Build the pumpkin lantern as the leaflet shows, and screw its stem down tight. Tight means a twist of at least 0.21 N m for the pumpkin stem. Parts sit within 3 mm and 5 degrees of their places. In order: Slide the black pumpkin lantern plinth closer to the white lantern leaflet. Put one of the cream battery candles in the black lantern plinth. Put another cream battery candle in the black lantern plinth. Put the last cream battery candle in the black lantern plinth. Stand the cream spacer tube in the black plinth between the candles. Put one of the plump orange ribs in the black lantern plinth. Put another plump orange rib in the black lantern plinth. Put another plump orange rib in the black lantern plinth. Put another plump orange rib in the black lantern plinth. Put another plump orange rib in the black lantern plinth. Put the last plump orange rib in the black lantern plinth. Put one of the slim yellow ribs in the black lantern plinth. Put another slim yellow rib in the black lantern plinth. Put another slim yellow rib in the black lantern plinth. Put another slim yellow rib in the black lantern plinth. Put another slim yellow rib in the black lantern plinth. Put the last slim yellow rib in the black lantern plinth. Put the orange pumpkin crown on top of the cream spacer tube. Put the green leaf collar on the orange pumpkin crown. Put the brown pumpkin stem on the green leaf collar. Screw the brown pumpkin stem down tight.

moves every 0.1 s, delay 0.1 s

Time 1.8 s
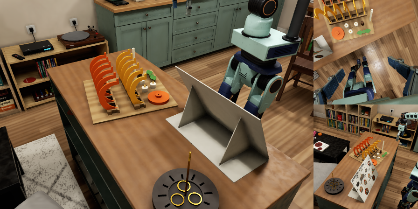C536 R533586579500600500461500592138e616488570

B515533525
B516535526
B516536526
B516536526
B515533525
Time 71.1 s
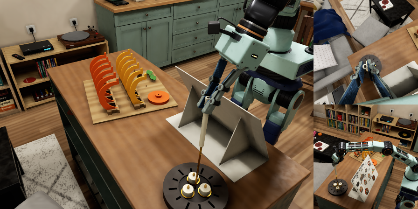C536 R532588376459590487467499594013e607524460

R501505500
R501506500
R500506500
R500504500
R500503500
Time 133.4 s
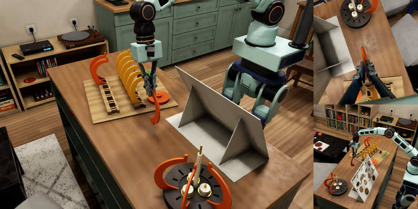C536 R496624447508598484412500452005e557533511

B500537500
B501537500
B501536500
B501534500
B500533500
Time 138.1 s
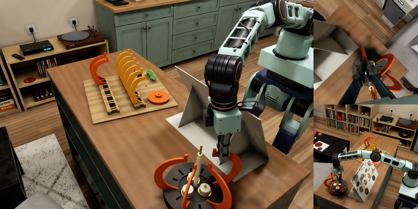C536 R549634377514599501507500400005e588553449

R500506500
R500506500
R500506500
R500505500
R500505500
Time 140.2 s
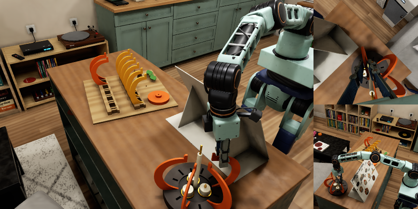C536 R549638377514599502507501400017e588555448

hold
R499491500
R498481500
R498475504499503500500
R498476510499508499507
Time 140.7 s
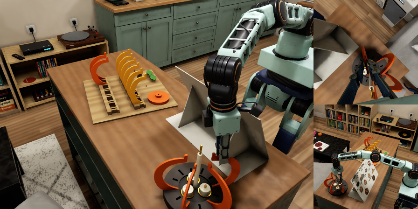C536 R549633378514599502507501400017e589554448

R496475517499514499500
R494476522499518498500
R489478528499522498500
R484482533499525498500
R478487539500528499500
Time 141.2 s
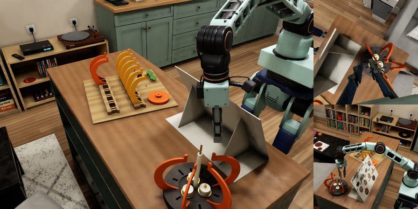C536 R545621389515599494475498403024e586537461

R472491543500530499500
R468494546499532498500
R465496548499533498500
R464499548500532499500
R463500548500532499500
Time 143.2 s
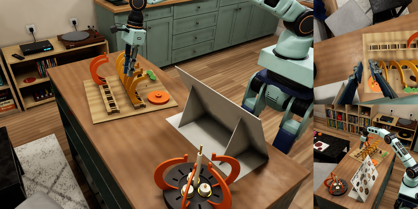C536 R469623491481597488450501587024e570538504

R483503521500513501500
R492501510500507501500
R497500503
hold
hold
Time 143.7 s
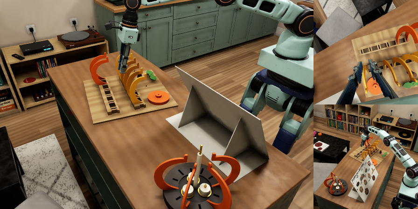C536 R463624498478597491466501594024e566548506

hold
B500497500
B500493500
B500487500
B499482500
B499477499
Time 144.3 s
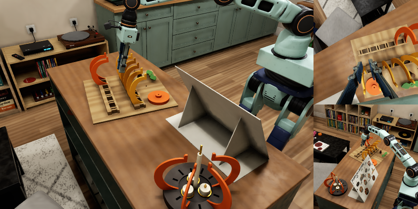C536 R461624501478597492466500594024e564547508

B499474499
B500470499
B500468500
B499465500
B499463499
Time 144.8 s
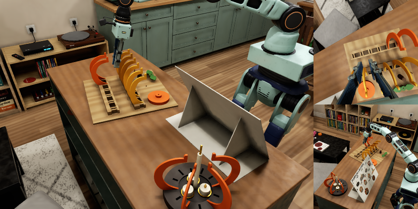C536 R453624514478597492466500594024e556547521

B499463499
B499463499
B499465500
B499467500
B499469499
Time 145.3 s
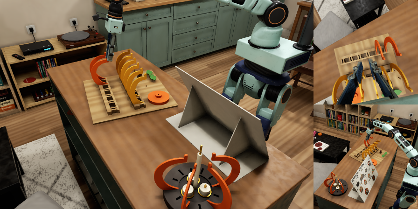C536 R443624531478597491466501594024e546548538

B499472499
B500476500
B500480500
B500484499
B499489499
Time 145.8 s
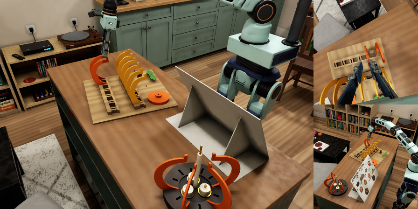C536 R435624544478597491466501594024e538548551

B499495500
hold
hold
hold
hold
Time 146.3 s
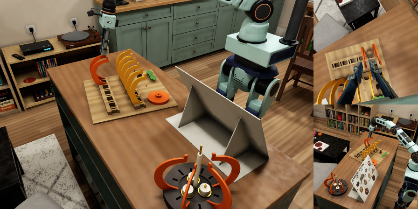C536 R434624546478597491466501594024e537548553

R498508497
R495517494501500501500
R494526493
R494529494
R495526497
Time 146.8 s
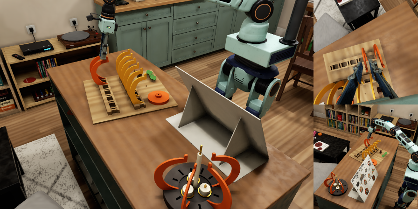C536 R432631544477597492466499594024e536552552

R496519499
R498509500
hold
R500499500
R500500500501499500476
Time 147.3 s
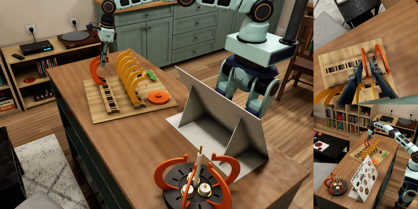C536 R431639544477597492466499594024e534559552

R500500500
R500500500500500500500
hold
hold
hold
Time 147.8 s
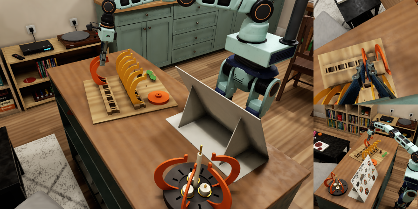C536 R431639544477597493466499594005e534559552

hold
hold
R500493500
R500486500
R501481500
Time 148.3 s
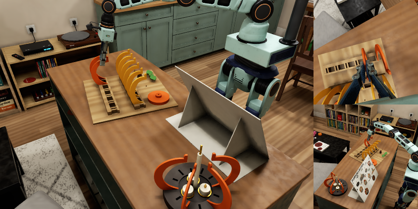C536 R431638544477597493466499594005e534559552

R502482498500501500500
R504484491500504500500
R509488482500508500500
R516491470500514499500
R521492460501519499500
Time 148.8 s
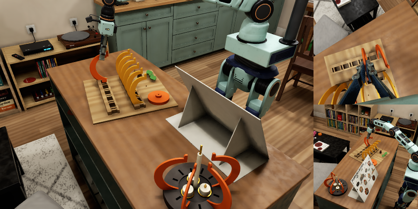C536 R433630540476597494472499596005e536550549

R525494453501523499500
R527496451500524499500
R527497451500524499500
R527498451500525499500
R525499453500523499500
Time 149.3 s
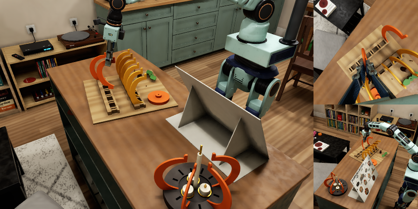C536 R446626515476597504513499599005e546537529

R523500458500520500500
R518501468500516500500
R512500480500510500500
R505500491499505499500
R501500497
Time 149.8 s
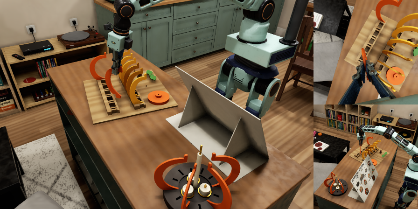C536 R456626496479597512545499589005e552537514

hold
hold
hold
B500502500
B500505500
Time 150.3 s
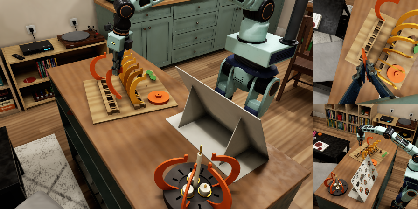C536 R457626495480597511546500589005e552538514

B500509500
B500513500
B500516500
B500519501
B501522501
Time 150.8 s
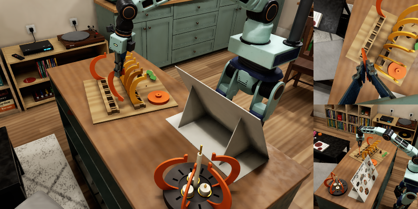C536 R460626490480597511546500589005e555538510

B501526501
B500529500
B500530500
B500533500
B501534501
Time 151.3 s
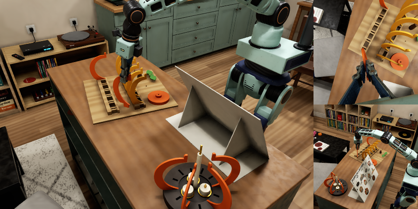C536 R468626477479597511546500589005e563538498

B501536501
B501537501
B500538501
B500539501
B500539501
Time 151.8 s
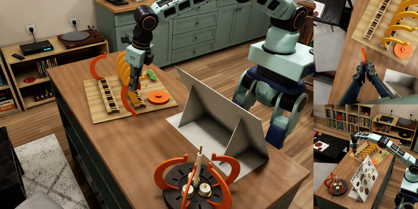C536 R479626459480597511545500589005e573538481

B501539500
B501538500
B501538501
B500537501
B500535501
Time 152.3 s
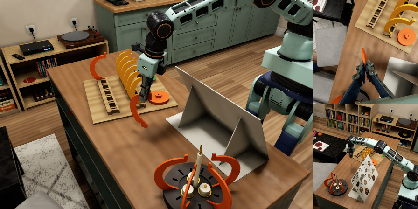C536 R490626441479597511545500589005e585538463

B500533500
B501531500
B501529501
B500526501
B500523500
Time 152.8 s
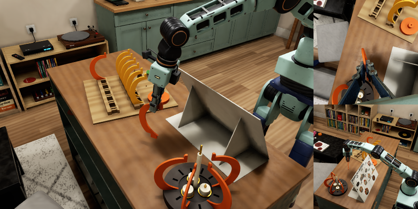C536 R500626426479597511545499589005e594538448

B500520500
R500500500 B500516501
B500513501
B500510500
B500506500
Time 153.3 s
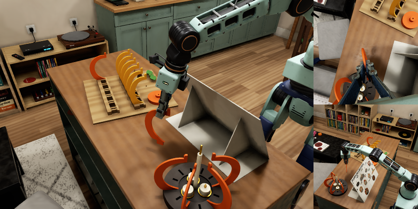C536 R505626418479597511545499589005e600538439

hold
hold
hold
R505501490500505500500
R512502479500511500500
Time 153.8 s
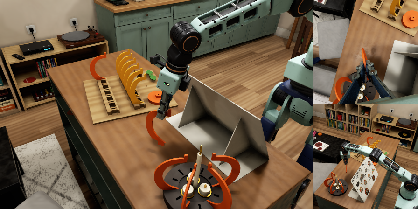C536 R506626418480597511546500589005e601538438

R519504466501517500500
R523505459501521500500
R525509455501523500500
R523511459500522500500
R517510469500517500500
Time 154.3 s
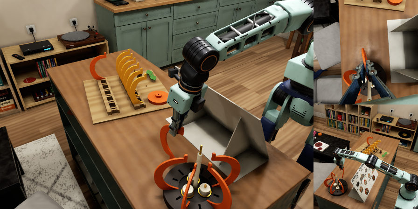C536 R517629397484597518574499568005e604547427

R511507480500511500500
R506504490
R502502497
R500500500499500500500
hold
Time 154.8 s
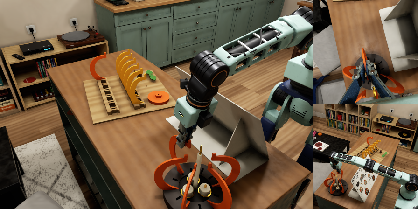C536 R521632390487597520582499557005e604556423

hold
R503501502501500500500
R505502503502501501500
R504501502
hold
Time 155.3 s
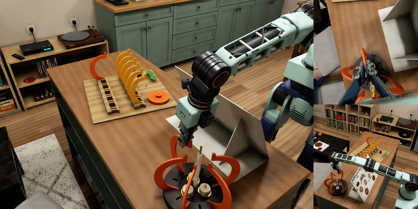C536 R522633390486597521583500556005e606554422

hold
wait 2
R500501500
R500502501
R500502501
R500502500
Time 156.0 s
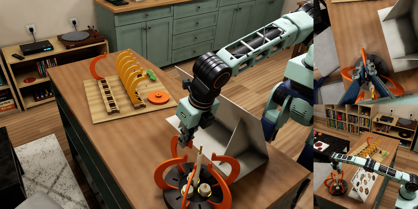C536 R523633391486597521583499556005e606553422

R500503499
R500504499
R500504500
R500505500
R500505500
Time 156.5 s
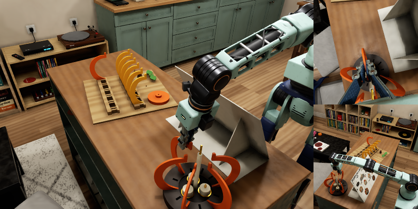C536 R523635391486597521583499556005e606554422

R500506500
R500506500
R500505500
R500504500
R500503500
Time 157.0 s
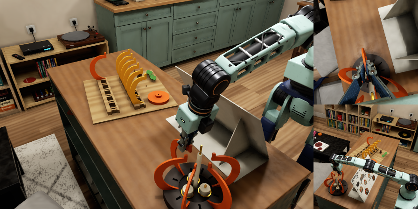C536 R523638391486597521583499556005e606555421

R500502500
R500502500
R500504500
hold
R500500500
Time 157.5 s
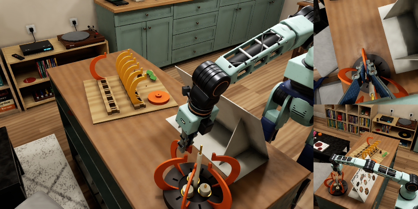C536 R523638391486597521583500556005e606555421

hold
hold
hold
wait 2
R500500500500499500514
R500500500500499500511
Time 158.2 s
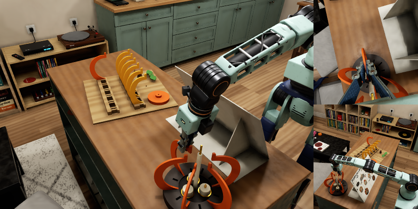C536 R523638391486597521583500556005e606555421

hold
hold
hold
hold
hold
